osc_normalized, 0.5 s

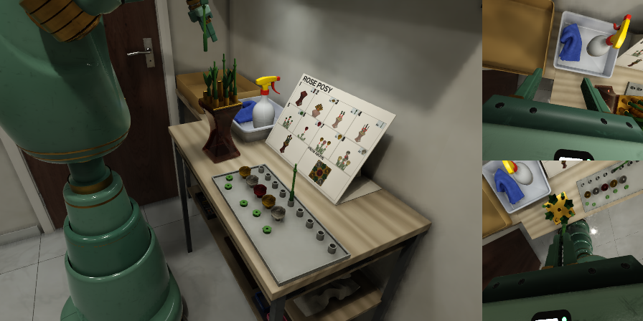R 408 -23 1317, 13 -6 -99, -27 -96 2, 4. L 565 262 1161, 38 -4 -93, -12 -99 0, 70. Base. Camera -7 -906 1393, 45 72 -53, 85 -52 1

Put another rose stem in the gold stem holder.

[0.046, 0.164, -0.564, -0.011, 0.006, 0.011, 1.00, 0.000, 0.000, 0.000, 0.000, 0.000, 0.000, -0.28, 0.000, 0.000, 0.000]
